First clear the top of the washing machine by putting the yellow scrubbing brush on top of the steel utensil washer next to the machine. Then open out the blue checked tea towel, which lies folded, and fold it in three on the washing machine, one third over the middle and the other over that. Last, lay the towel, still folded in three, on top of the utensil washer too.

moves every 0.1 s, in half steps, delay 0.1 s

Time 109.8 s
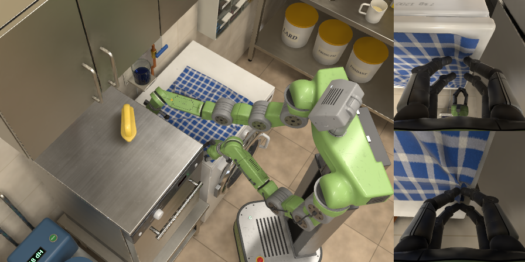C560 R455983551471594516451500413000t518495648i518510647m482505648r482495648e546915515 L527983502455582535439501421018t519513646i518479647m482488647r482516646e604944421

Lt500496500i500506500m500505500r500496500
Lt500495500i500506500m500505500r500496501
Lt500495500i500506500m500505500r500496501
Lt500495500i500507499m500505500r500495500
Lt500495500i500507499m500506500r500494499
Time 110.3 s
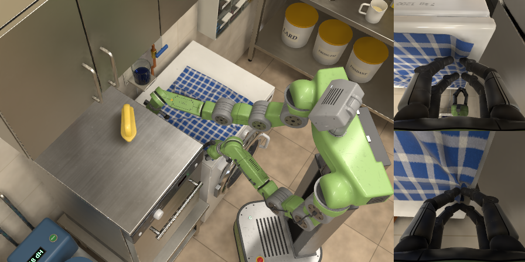C560 R455983551471594516451500413000t518495648i518510647m482505648r482495648e546915515 L527983502455582535439501421007t518506647i518482647m482495647r482510647e604944421

Lt500495500i500507500m500505500r500494500
L502508496i500507499r500494499
Lt500496499i500507499r500493499
Li500508499r500491499
hold
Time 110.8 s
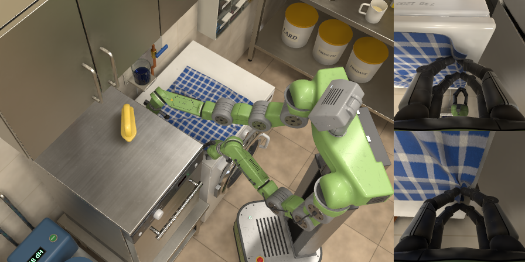C560 R455983551471594516451500413000t518495648i518510647m482505648r482495648e546915515 L527983502455582535439501421001t518502647i518485648m482495649r482508649e604944421

Li500508499r500492498
Li500509498
hold
Li500505498m500507497r500493497
R503494500 L502506496498500501500t501489494i500518492m500520490r500480490
R510478510 L511492505503502508500t501481489i500529485m500531481r500469481
R519460523 L522474517510502515500t500476485i500536479m500537474r500463474
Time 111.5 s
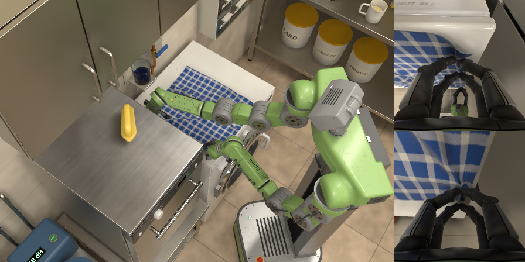C560 R456982552471594516451500413000t518495648i518510647m482505648r482495648e546915515 L527982502454581536439500421000t518502647i518486648m482495649r482505649e605944421

R529446534499502498500 L532456529518504522500t500479487i500533482m500533478r500466478
R535442539498502497500 L539450534522506528500t500485492i500524489m500524486r500475486
R534448542498502497500t500516492i500479490m500477487r500524487 L539458534524508530500t500487493i500521490m500522488r500478488
R533458543498504497500t500518491i500476488m500473485r500527485 L539466534522510528500t500485492i500524489m500525486r500475486
R539464551499508496500t500516492i500478489m500476487r500524487 L541470544523512525500t500483490i500527486m500528483r500472483
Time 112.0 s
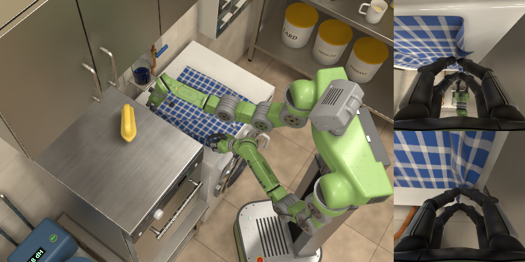C560 R463970562473595515450499414000t518495648i518510647m482505648r482495648e550914519 L535972511441563551435500424000t518502647i518486648m482495648r482505648e612948416

R547464563499510496500t500513494i500482492m500480490r500520490 L548470554522514524500t500481489i500530484m500531481r500469481
R554466572499512498500 L556472566518514519500t500479487i500533482m500534478r500466478
R559470580499514498500 L562476574515516514500t500477485i500536479m500536475r500464475
R564480584498514497500t500514493 L564482577511516509500t500479488i500533483m500533479r500467479
R564486584498514497500 L563488578509514506500t500478487i500535481m500535477r500465477
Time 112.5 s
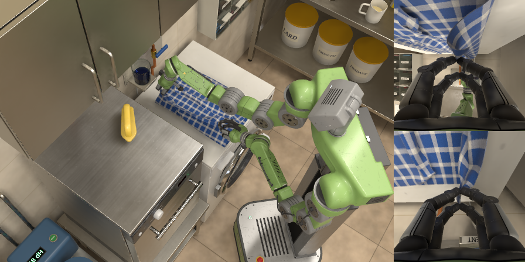C560 R478961584478596516440500420000t518495648i518510647m482505648r482495648e556911530 L551964531440541568425500434000t518501647i518486648m482495648r482505648e618949417

R564494584498516497500 L563496578506514505500t500479488i500533482m500533479r500467479
R564502584497516495500 L563500578505514504500t500478486i500535480m500535477r500465477
R564510584497514495500 L562508577503512500500t500477485i500536479m500536475r500464475
R565518581498514497500 L559512576501512502500
R564528580500510497500 L560522575501512502500
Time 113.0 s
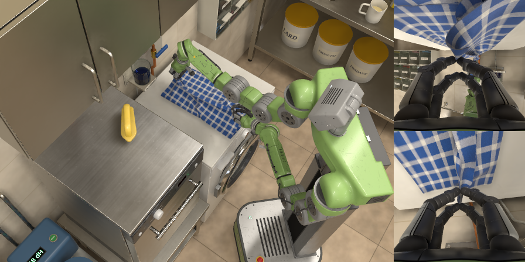C560 R495964607483597516429499429000t518495648i518510647m482505648r482495648e561907543 L567965553447537576418500443000t518501647i518486648m482495648r482505648e619945430

R562536577503506500500 L559530573500510500500
R557550570504502502500i500481490m500478488r500522488 L555540567499510498500
R552560559505498504500t500517491i500478489m500475486r500525486 L549548559498508497500
R538554544505496504500t500519489i500475486m500472483r500528483 L536546543498506497500
R527544528505498504500t500521488i500472484m500469481r500531481 L524536530497504500500
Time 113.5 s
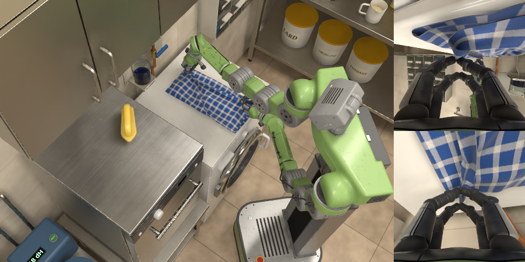C560 R509978626482597518429500430000t518495648i518510647m482505648r482495648e566904553 L581976571453538580414500449000t518501647i518486648m482495648r482505648e620938445

R514522512t500523486i500469481m500467478r500534478 L511520512
Rt500522487i500471483m500469480r500532480
Rt500519490i500475487m500472484r500528484 Lt500480488i500533482m500533479r500467479
Rt500513494i500482492m500480490r500520490 L502498496t500486493i500524489m500524487r500476487
Lt500489495i500520492m500520490r500480490
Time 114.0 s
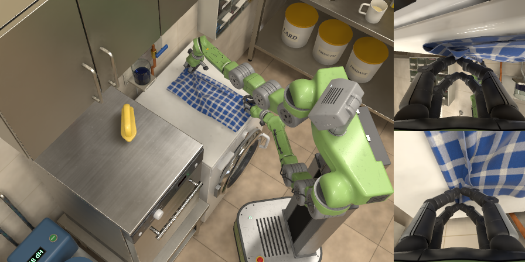C560 R510981628481596519429500430000t518495648i518510647m482505648r482495648e566902554 L582979573454539580413500450000t518501647i518486648m482495648r482505648e621936448

Lt500489494
hold
Lt500488494
Lr500479489
hold
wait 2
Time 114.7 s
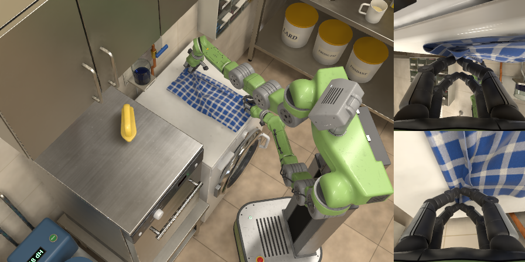C560 R510981628481596519429500430000t518495648i518510647m482505648r482495648e566902554 L582979573454539580413500450000t518502647i518486648m482495649r482505649e621936448

R508496497502500503500t500510495i500486494m500484492r500516492 L503498500t500492495i500516493m500516491r500484491
R509496499505500507500t500493499i500502498m500503497r500497497 L507498503500502500500t500509499i500501497m500497497r500503497
R513498501506500505500t500478500i500521500m500524499r500477499 L509496506t500525501i500483499m500477499r500523499
R515494507506500505500t500473500i500527500m500526499r500475499 L510498507499502498500t500528500i500476499m500474499r500526499
R517496510506500505500t500477499i500524500m500527500r500473500 L513498511t500524500m500473500r500527500
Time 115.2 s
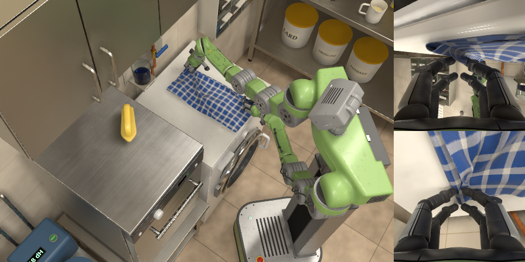C560 R511981629478595523429500430021t518482648i518519647m482516647r482485647e569909552 L583979575455539580413500451022t518518647i518480646m482484647r482516647e621935449

R515496511506500505500t500487499 L515496514t500514499i500488500
R516492513506500505500 L515494514
R518492514506500508500i500502500 L515492514500502500500
R518492512506500508500 L515490514
R515488511506500505500 L514490512
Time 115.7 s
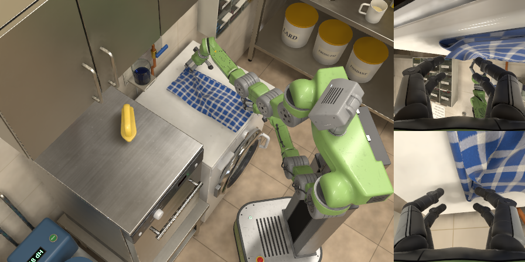C560 R515979634472592528429500430057t518464647i518537646m482537647r482463647e575916550 L586978580456539581412500452058t518537646i518463647m482463647r482537647e622929455

R513482508 L511482509
R507476503 L507474503
R501472494 L498474494
R494474485 L492478486
R485484476 L489482478
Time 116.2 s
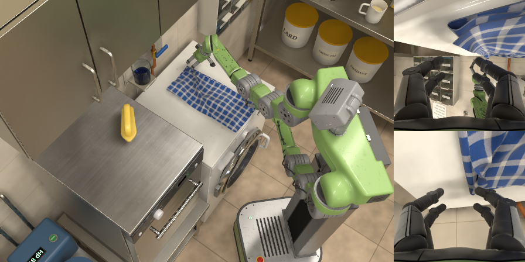C560 R516974634471591530429500430057t518464647i518537646m482537647r482463647e576916550 L587973580456540581412500452058t518537646i518463647m482463647r482537647e622930454

R481496469 L486492473
R485500476e493498490 L488500479500500500500e495512489
R494504485 L492502489
R499502496 L497504492
hold
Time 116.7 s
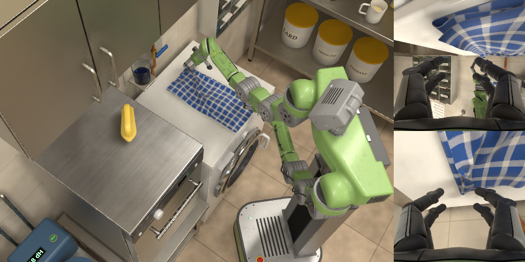C560 R512974629471591530429500430057t518464647i518537646m482537647r482463647e574917547 L584972576456540581412500452058t518537646i518463647m482463647r482537647e621933450

R503498498 L503500498
hold
hold
hold
R496516491 L503518498
R491536484 L506536498
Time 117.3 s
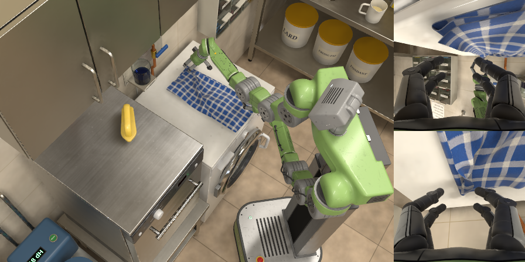C560 R512975630471591530429500430057t518464647i518537646m482537647r482463647e574918546 L584973576456540581412500452058t518537646i518463647m482463647r482537647e621933451

R493544483 L506542498
R497536490 L503536498
R500520493 L503522498
hold
hold
